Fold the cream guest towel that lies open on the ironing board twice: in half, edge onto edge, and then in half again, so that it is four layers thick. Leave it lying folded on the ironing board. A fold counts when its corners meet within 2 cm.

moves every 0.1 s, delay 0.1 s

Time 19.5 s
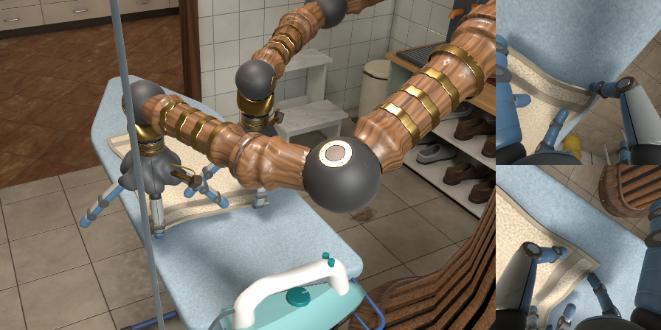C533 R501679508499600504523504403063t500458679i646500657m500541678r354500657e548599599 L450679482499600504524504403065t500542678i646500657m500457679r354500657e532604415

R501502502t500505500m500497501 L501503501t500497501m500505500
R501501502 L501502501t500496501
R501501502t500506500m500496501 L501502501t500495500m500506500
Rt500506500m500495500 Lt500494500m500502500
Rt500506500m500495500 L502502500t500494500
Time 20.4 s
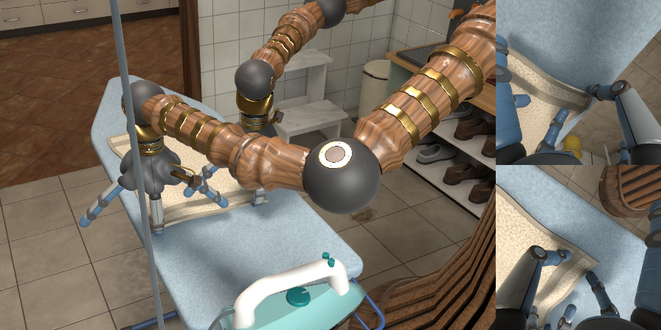C533 R501679509499600505523505403045t500469679i646500657m500534679r354500657e548599599 L450679482499600505524505403055t500532679i646500657m501458680r354500657e533604415

Rt500506500m500496501 Lt500495500
Rm500496500 Lt500495500
Rt500502499m500495500 Lt500495500
Rm500494500 L502501500t500495500
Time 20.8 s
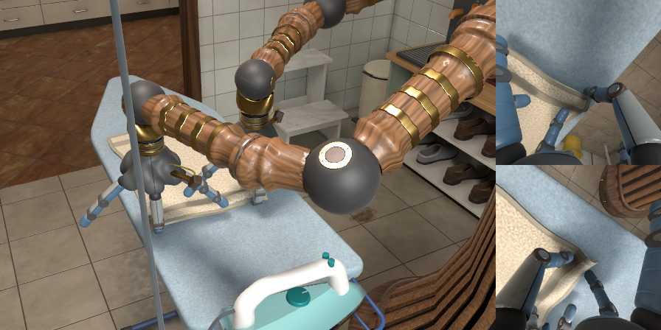C533 R501679509499600505523505403036t500474680i646500657m500530679r354500657e547599599 L450679482499600505524505403048t500526679i646500657m500458680r354500657e533604414

Rm500495500 Lt500495500
Rm500495500 Lt500495500m500501499
Rm500494500 Lt500495500
Lt500495500
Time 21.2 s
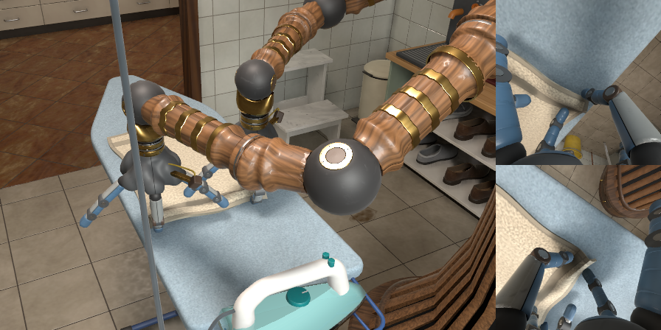C533 R501679509499600505523505403031t500473679i646500657m500524679r354500657e547599599 L450679482499600505524505403043t500520679i646500657m500458679r354500657e533604414

Rm500494500 Lt500495500
Rm500494500 Lt500495500m500501500
Rm500494500 Lt500495500
Rm500494500 Lt500495500
